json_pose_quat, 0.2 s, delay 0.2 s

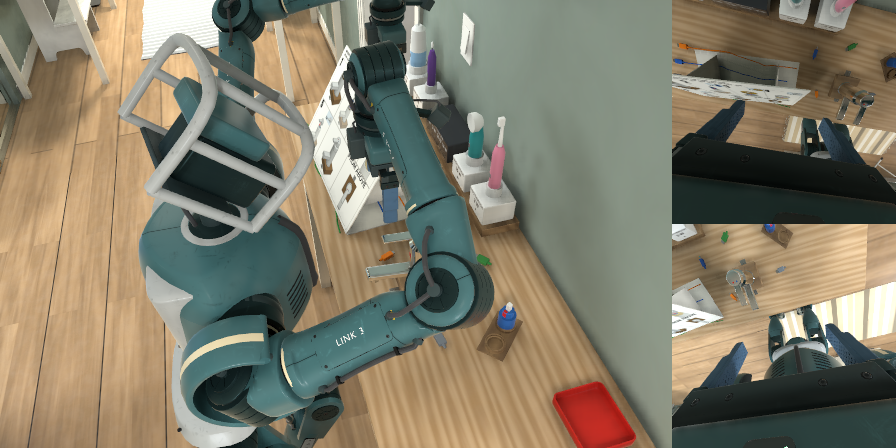R 288 10 441, 0 0 -100, 0 -100 0, 110. L 390 413 386, 0 0 -100, 1 -100 0, 104. Base. Camera 163 -657 1062, 5 70 -71, 98 -16 -9
{"right": {"position": [0.288, 0.010, 0.441], "rotation": [0.000, 1.000, 0.000, 0.000], "gripper": 0.110}, "left": {"position": [0.390, 0.413, 0.386], "rotation": [0.001, -1.000, -0.004, 0.000], "gripper": 0.104}, "base": [0.000, 0.000, 0.000]}

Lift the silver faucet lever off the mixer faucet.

{"left": {"position": [0.392, 0.349, 0.368], "rotation": [0.002, -1.000, -0.008, 0.000], "gripper": 0.098}}
